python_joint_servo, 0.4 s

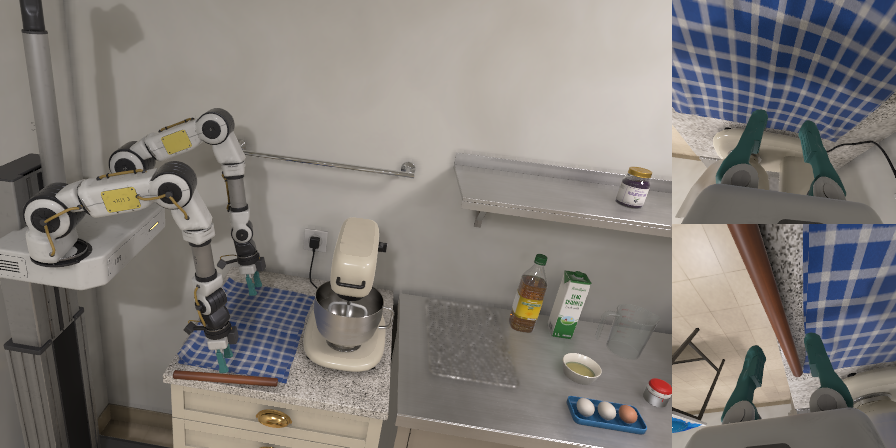R joints -10 65 2 107 37 -5 -33, 431 -98 71, 20 3 -98, -11 99 0, 44. L joints 6 54 3 117 12 -5 -19, 431 189 125, 24 -1 -97, 6 100 0, 36. Torso joints 935. Camera 766 -1158 1005, -7 90 -42, 99 12 10
right.servo_j([-0.182, 1.140, 0.040, 1.861, 0.653, -0.081, -0.573])
right.gripper.move(0.044)
left.servo_j([0.099, 0.937, 0.059, 2.044, 0.209, -0.085, -0.338])
left.gripper.move(0.036)
torso.move(0.935)

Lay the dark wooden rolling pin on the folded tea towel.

right.servo_j([-0.168, 1.230, 0.051, 1.784, 0.634, -0.096, -0.578])
left.servo_j([0.097, 0.936, 0.058, 2.043, 0.210, -0.084, -0.338])
